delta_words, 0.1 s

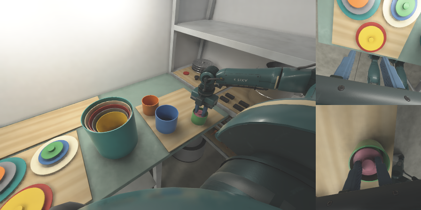R 213 458 455, 4 100 1, 69 -2 -73, 27. L -448 246 80, 0 100 0, 82 0 57, 50. Base. Head -35 42. Camera 527, 0 67 74, 100 0 0

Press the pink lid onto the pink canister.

R left 3 up 26 away 1 close 1 L right 0 B500500500
